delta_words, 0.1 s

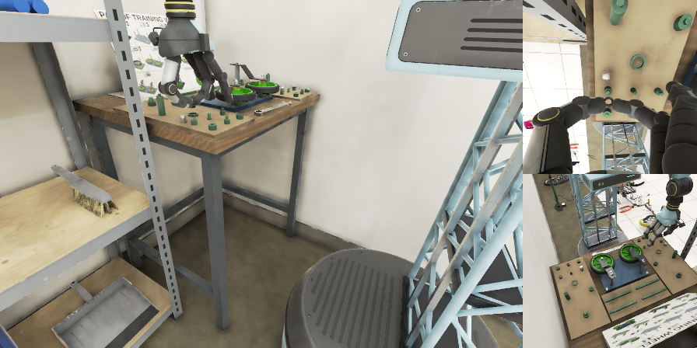R -160 151 613, 3 100 4, 53 -5 85, 9, tips 0 -19 158, 30 101 173, 0 14 160, -30 101 173. Base. Camera 1012, 2 49 87, 100 -3 0

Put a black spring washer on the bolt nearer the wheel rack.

R up 9 away 2 tipaway 0 close 9t500503498i500500500m500495497r500500500 B500500500
